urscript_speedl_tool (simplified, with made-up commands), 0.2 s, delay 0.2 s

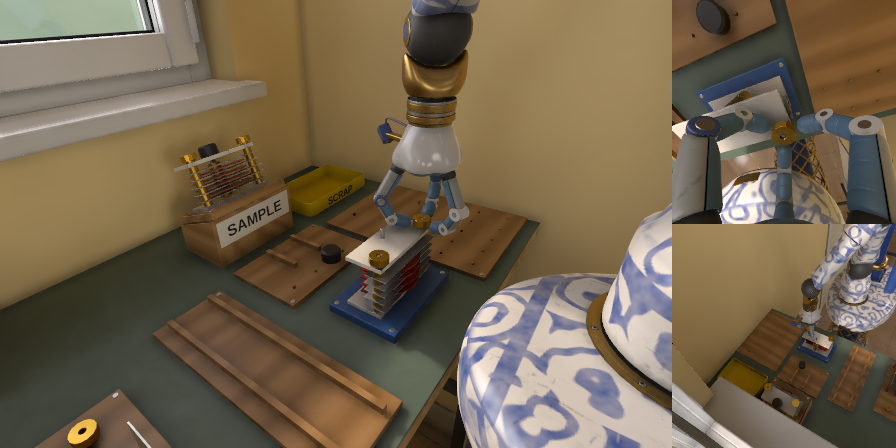R 112 276 478, 0 100 0, 100 0 3, 34, tips 0 -25 133, 21 12 132, -22 13 133. Base. Camera 365, -2 49 87, 100 5 0

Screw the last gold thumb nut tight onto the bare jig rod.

speedl(in_tool([0.000, -0.001, 0.001, -0.01, 0.00, -2.15]), a=5)
rq_move(195)
set_thumb([0.000, 0.000, 0.000])
set_index([0.000, 0.000, 0.000])
set_middle([0.000, 0.000, 0.000])
set_base([0.000, 0.000, 0.00])
